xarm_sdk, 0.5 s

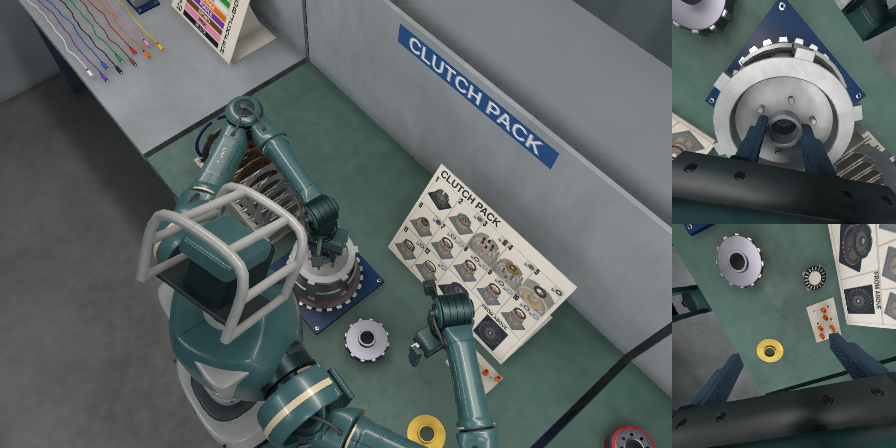R 350 -248 1100, 0 -1 -100, 100 -7 0, 110. L 307 115 988, -1 0 -100, -56 83 0, 41. Base. Camera -36 -442 2328, 27 40 -88, 82 -58 -1
right.set_servo_cartesian([349.7, -248.3, 1100.3, -180.0, 0.3, 86.2])
right.set_gripper_position(850)
left.set_servo_cartesian([307.3, 114.8, 987.7, 179.8, -0.3, -146.2])
left.set_gripper_position(320)
base.move(0.0, 0.0, 0.0)

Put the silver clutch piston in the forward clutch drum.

right.set_servo_cartesian([349.4, -248.6, 1100.3, -180.0, 0.3, 86.2])
left.set_servo_cartesian([300.4, 110.7, 956.4, 179.8, -0.3, -146.3])
left.set_gripper_position(242)
